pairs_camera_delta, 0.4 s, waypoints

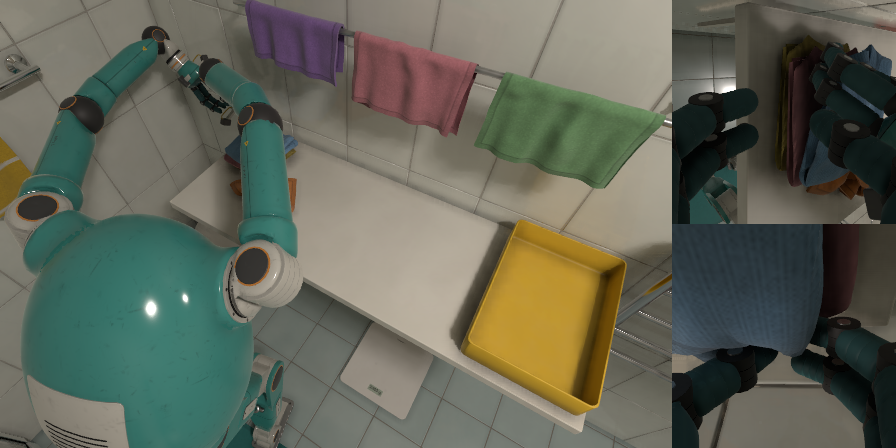R -228 -304 1180, 37 35 86, -76 -42 49, 7, tips 0 -12 144, 12 13 145, -12 11 145. L -346 -366 1164, 64 60 48, 64 -7 -77, 30, tips 0 24 146, 12 -23 147, -12 -23 146. Base. Camera 1667, -2 -61 -79

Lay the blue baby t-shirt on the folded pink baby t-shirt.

R: position x=+2 y=+1 z=-2 grip=-5 thumb thumb_x=+0 thumb_y=+2 thumb_z=+0 index index_x=+0 index_y=-3 index_z=+0 middle middle_x=+0 middle_y=-2 middle_z=+0 | L: position x=+0 y=+0 z=+0 thumb thumb_x=+0 thumb_y=+0 thumb_z=+0 index index_x=+0 index_y=+0 index_z=+0 middle middle_x=+0 middle_y=+0 middle_z=+0 | base forward=+0 left=+0 turn_left=+0.0
